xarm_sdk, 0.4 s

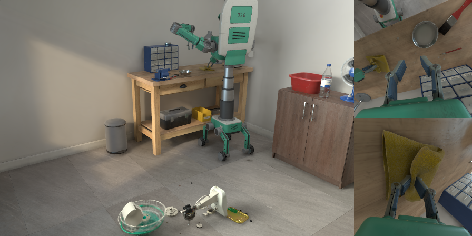R 494 -47 913, 10 56 -82, 11 81 57, 8. L 371 280 1178, 0 0 -100, 0 100 0, 36. Base. Camera -2743 2031 1594, 84 -43 -33, -45 -89 0
right.set_servo_cartesian([494.2, -47.0, 913.2, 145.3, 1.1, 171.5])
right.set_gripper_position(56)
left.set_servo_cartesian([371.3, 280.5, 1177.9, 180.0, -0.1, 180.0])
left.set_gripper_position(264)
base.move(0.0, 0.0, 0.0)

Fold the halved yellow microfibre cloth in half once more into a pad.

right.set_servo_cartesian([494.5, -47.9, 912.4, 144.8, 1.1, 171.5])
right.set_gripper_position(27)
left.set_servo_cartesian([371.1, 280.5, 1177.2, 180.0, -0.1, 180.0])
base.move(0.1, -0.3, 0.0)
